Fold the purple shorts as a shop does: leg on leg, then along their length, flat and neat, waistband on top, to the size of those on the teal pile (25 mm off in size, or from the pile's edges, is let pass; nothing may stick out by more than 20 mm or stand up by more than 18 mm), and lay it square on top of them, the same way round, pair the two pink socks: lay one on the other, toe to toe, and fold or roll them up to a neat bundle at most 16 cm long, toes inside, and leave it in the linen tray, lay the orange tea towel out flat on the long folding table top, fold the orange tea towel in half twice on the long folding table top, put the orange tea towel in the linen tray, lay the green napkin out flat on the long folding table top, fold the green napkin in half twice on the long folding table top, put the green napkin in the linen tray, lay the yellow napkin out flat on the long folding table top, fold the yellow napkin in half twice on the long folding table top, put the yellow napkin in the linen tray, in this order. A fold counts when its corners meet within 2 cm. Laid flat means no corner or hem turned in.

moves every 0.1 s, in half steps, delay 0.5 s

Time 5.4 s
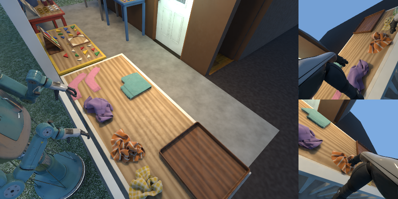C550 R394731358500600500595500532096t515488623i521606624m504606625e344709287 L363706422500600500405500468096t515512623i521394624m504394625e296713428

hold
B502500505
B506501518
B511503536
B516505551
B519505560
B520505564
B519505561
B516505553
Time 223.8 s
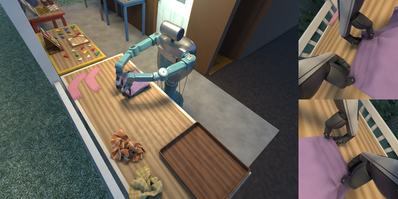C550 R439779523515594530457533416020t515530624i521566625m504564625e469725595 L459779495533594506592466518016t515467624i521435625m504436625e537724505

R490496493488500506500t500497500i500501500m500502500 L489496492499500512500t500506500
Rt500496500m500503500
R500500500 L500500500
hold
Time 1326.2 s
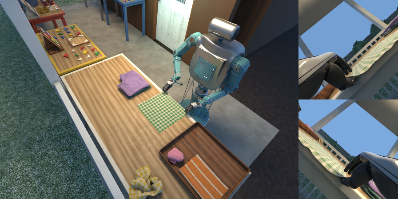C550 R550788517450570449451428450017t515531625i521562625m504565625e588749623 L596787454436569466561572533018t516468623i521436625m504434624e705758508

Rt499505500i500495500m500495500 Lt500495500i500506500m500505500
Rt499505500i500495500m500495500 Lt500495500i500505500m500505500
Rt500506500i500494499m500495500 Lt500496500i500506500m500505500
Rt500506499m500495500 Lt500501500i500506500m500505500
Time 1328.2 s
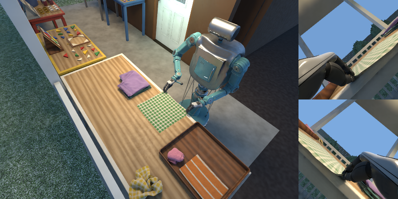C550 R550785517450571450450429450000t514542625i522549625m504551626e587749624 L596785454437571467562571534000t514463625i522453625m504452625e706758506

R493448492508500493500 L492450497506500492500
R496456492505500494500e467486490 L495458496506500492500
R498470493504500495500 L497472498
R500484497 L497484500
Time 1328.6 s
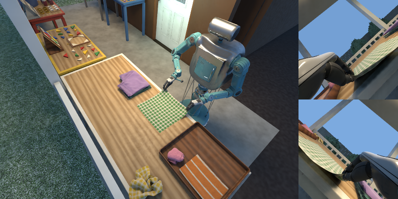C550 R548776516453575453447434447000t514542625i522549625m504551626e583746624 L594776454442575469566566536000t513462625i521451625m504451625e709758494

L499494502500500497500
hold
L500500500500500500500
hold
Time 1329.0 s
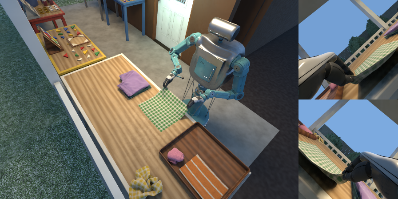C550 R548767514457579457444439444000t514542625i522549625m504551626e576744622 L593768454446579472570561538000t512462624i519451625m504452625e708757484

hold
R497482498502500497500 L498482496501500498500
R494462495504500495500 L495464494504500495500
R490442493508500493500 L492442494504500491500
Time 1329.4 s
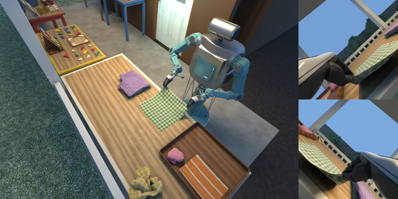C550 R548766514457579457444439444000t514542625i522549625m504551626e576744622 L593767454447580472570560538000t512462624i519451625m504452625e707757483

R490430493510500490500 L489428494506500489500
R492424494510498490500e450472470 L489420494507500488500
R495424494510498490500 L490420493507500488500
R495426494510498490500 L493418492507500488500
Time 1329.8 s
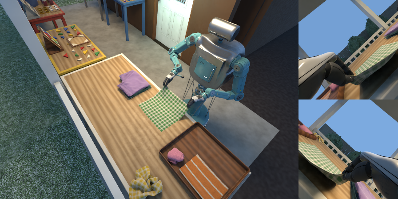C550 R547763514458581458443441443000t514542625i522549625m504551626e574743621 L593763453448581473571559538000t512462624i519451625m504452625e706757480

R495426494510500490500 L496418492507500488500
R494424495509500492500 L498420493506500489500
R495420496509500492500e459462451 L498420493506500489500
R497418498509500492500 L496420495506500489500
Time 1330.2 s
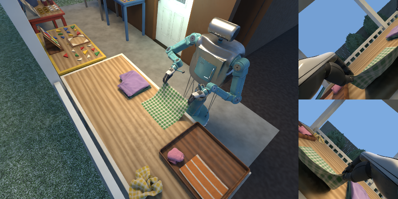C550 R545748513464586463440449439000t514542625i522549625m504551626e565738615 L591748452455586476576551541000t512462624i519451625m504452625e694756470

R496418499508500493500 L498420496504500491500
R496420499508500493500 L498422499504500491500
R496420499506500495500 L497422500503500492500
R500420500504500495500 L499422502504500495500e429434461
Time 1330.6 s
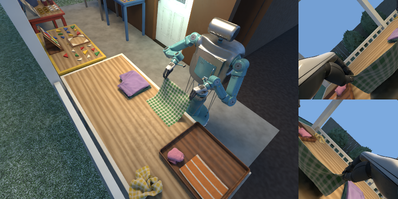C550 R545732512470590469437457436000t514542625i522549625m504551626e556732606 L591731451462590480579543543000t512462624i519451625m504452625e676752461

R503426502502500497500e474450458 L500424503502500497500e465410423
R505440504e475446476 L502438501502500497500e495408416
R503456502503500500500e480450493 L502458497e507430440
R500478503 L500480500
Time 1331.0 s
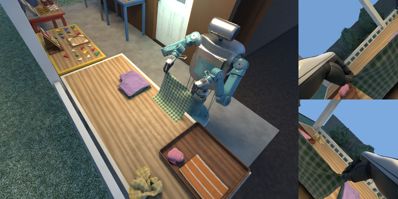C550 R544715512474593474435464433000t514542625i522549625m504551626e549723595 L590714450467593483582537544000t512462624i519451625m504451625e658741454

R499492502
R498500499
hold
hold
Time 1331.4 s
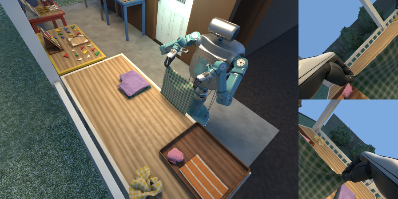C550 R545702512476594475434466433000t514542625i522549625m504552626e544712589 L591702451469594484583535544000t512462624i519451625m504451625e654725440

hold
hold
hold
hold
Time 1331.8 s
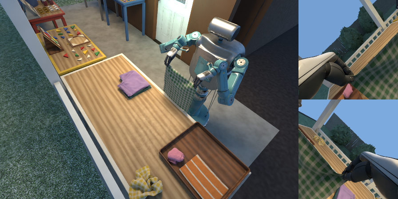C550 R545701512476594476434466433000t514542625i522549625m504552626e544711589 L591701451469594484583535545000t512462624i519451625m504451625e654724440

hold
hold
hold
hold
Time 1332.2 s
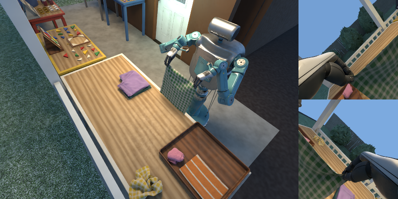C550 R545701512476594476434466433000t514542625i522549625m504552626e544711589 L591701451469594484583535544000t512462624i519451625m504451625e654724440

hold
hold
hold
hold
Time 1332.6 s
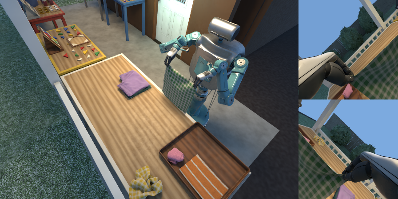C550 R545701512476594476434466433000t514542625i522549625m504552626e544711589 L591701451469594484583535544000t512462624i519451625m504451625e654724440

hold
hold
hold
hold
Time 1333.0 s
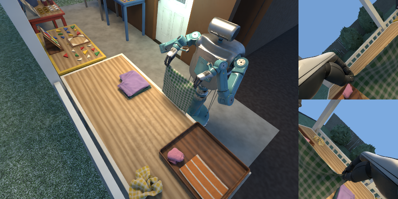C550 R545701512476594476434466433000t514542625i522549625m504552626e544711589 L591701451469594484583535544000t512462624i519451625m504451625e654724440

hold
hold
hold
hold
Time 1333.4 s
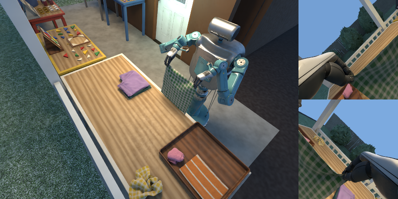C550 R545701512476594476434466433000t514542625i522549625m504552626e544711589 L591701451469594484583535544000t512462624i519451625m504451625e654724440

hold
hold
hold
hold
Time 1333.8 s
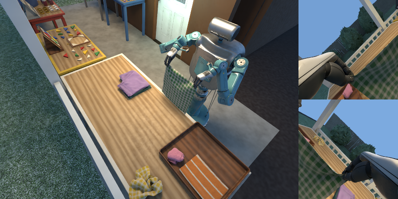C550 R545701512476594476434466433000t514542625i522549625m504552626e544711589 L591701451469594484583535544000t512462624i519451625m504451625e654724440

hold
hold
hold
hold
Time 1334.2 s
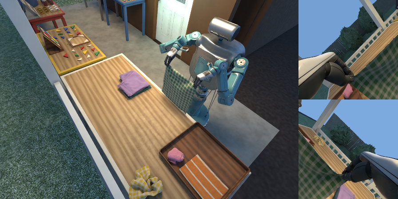C550 R545701512476594476434466433000t514542625i522549625m504552626e544711589 L591701451469594484583535544000t512462624i519451625m504451625e654724440

hold
hold
hold
hold
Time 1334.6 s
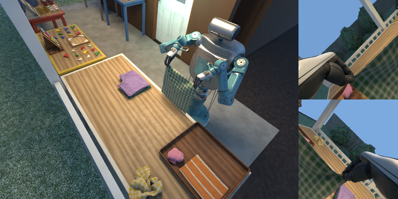C550 R545701512476594476434466433000t514542625i522549625m504552626e544711589 L591701451469594484583535544000t512462624i519451625m504451625e654724440

hold
hold
hold
hold
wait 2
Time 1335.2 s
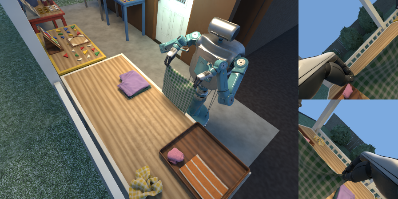C550 R545701512476594476434466433000t514542625i522549625m504552626e544711589 L591701451469594484583535544000t512462624i519451625m504451625e654724440

R495510496497500500500 L494510498e517496488
R488520489496500502500 L488520493499500502500e529496482
R479526482498502503500 L476528485498500503500
R471526476496502505500 L465528476496500505500
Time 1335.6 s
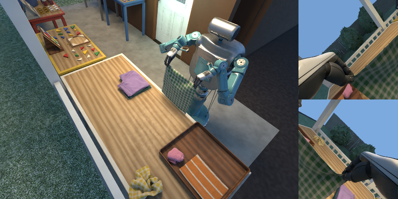C550 R545701512476594476434466433000t514542625i522549625m504552626e544711589 L591701451469594484583535544000t512462624i519451625m504451625e654724440

R462524471494500505500 L460526470495500506500
R456522469492500507500 L457522467496500509500
R455520466492500507500 L457518467496500509500
R455518466494500505500 L457518467497500508500
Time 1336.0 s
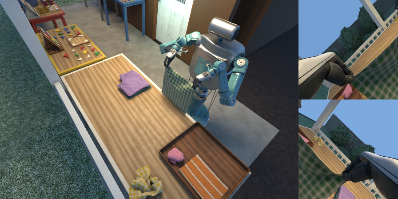C550 R542705510475593474435464434000t514542625i522549625m504552626e545714591 L588704449468593483582536544000t512462624i519451625m504451625e658724437

R455518466494500505500e503506502 L457518470497500508500
R457520467492500507500 L457518470496500509500e499516514
R457522470492500507500 L458522469494500508500
R460524470494500505500 L460526470496500509500
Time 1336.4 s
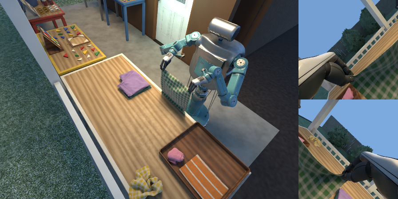C550 R533709504471591470436458435000t514542625i522549625m504551626e546717592 L579709443464591481580541543000t512462624i519451625m504452625e661727438

R460526470495500506500 L462528471497500508500
R462530471494500508500 L463530472497500508500
R463532472492500507500 L465530473495500506500
R463530472494500505500 L464532475495500506500
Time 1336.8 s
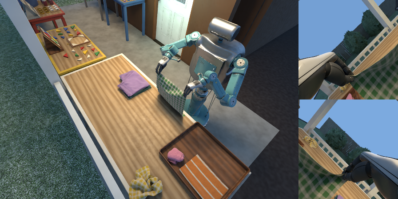C550 R524713497467588466438453437000t514542625i522549625m504551626e547719591 L570713436459589478578546542000t512462624i519451625m504452625e661730441

R464532475494500505500 L463534472497500508500
R464534475494500505500 L463536472497500508500
R465536473495500506500 L465534473497500508500
R466536472496500505500 L465534473497500508500
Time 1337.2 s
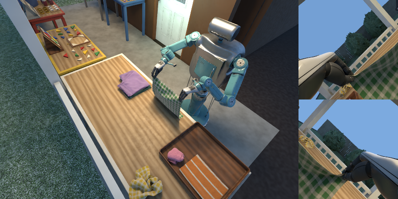C550 R516719490463585463440448439000t514542625i522549625m504551626e549722590 L562719430455586476576551541000t512462624i519451625m504452625e661732443

R467540470495500504500 L466536472495500506500
R466540472494500505500 L465538473495500506500
R468540473494500505500 L465538473497500508500
R468536473495500506500 L465538473497500508500
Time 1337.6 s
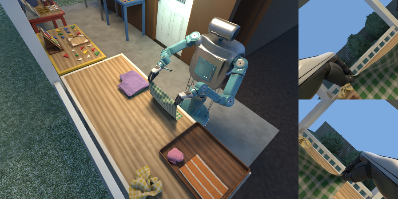C550 R508726485460583460442444441000t514542625i522548625m504551626e551725587 L554726424451583474573556539000t512462624i519451625m504452625e660734445

R468538473495500506500 L466538475498500506500
R471542476494500505500 L471542476496500505500
R474546481495500504500 L474546481495500506500
R481546486495500504500 L479548484
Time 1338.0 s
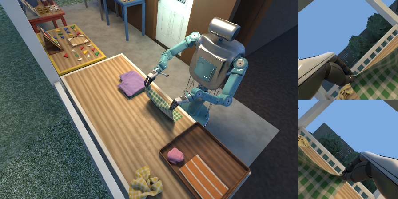C550 R501734479458580457444440443000t514542625i522548625m504551626e553728582 L546734419447580472571560538000t512462624i519451625m504452625e657735447

R487540490 L484540488499500504500
R492530494498500503500 L489528492499500504500
R494514498 L495516496
hold
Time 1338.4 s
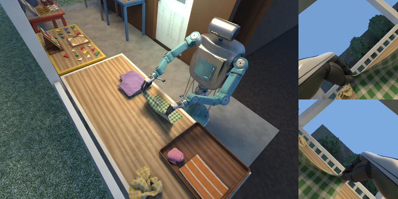C550 R494743473455577454446436445000t514542625i522548625m504551626e556730576 L540743414444577470568564536000t512462624i519451625m504452625e653735450

hold
hold
L500500500
hold
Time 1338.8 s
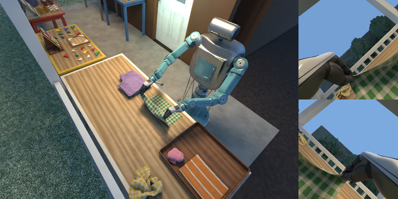C550 R492749472454575453447434446000t514542625i522548625m504551626e559732573 L537749412442575470567566536000t512462624i519451625m504452625e651736453

hold
R498506506 L505508506500498500500
R499514512 L512514511
R501522518500498500500e497506520 L518522519500496500500
R507524520 L524524521
R516524522500498500500 L528524526499498502500
R526522525499498502500 L532520524
